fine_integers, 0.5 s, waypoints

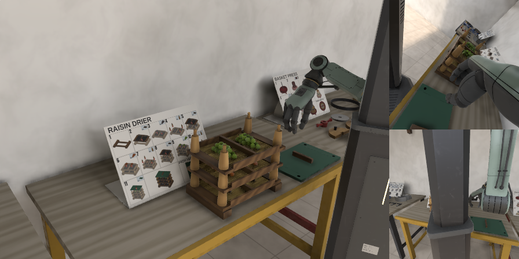R 142 314 203, -1 1 -100, -87 50 1, 39, tips 19 27 148, 31 84 150, 8 85 150, -13 48 80. Base. Camera -1239 168 782, 84 36 -41, 40 -92 1
14218,31441,20336,15678,-27131,-168,3863,1923,2695,14839,3125,8449,14998,772,8487,15014,-1343,4825,7959,0,0,0

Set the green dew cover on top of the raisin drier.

24306,28489,7641,16651,-26606,9,3809,1939,2687,14832,3124,8415,15000,769,8492,15019,-1347,4832,7901,-1,-2,2
